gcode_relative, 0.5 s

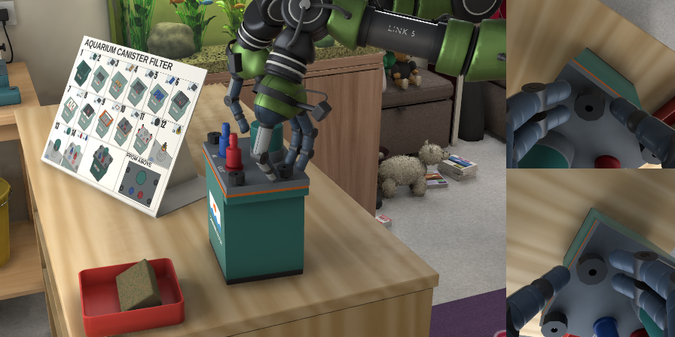R 670 -106 211, -6 13 -99, -71 69 13, 33, tips 0 -26 145, 12 24 146, -12 25 146. L 635 67 209, -7 -12 -99, 73 67 -13, 33, tips 0 25 145, 12 -25 146, -12 -25 146. Base. Camera 736 1124 672, -5 -91 -40, -100 6 -2

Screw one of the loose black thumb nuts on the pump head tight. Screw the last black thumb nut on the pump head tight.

T1 G91 G1 X1.5 Y1.2 Z0.2 A0.0 B-0.1 C32.3 S33.8
T2 G91 G1 X-0.6 Y0.1 Z1.4 A0.3 B-1.0 C32.2 S33.7
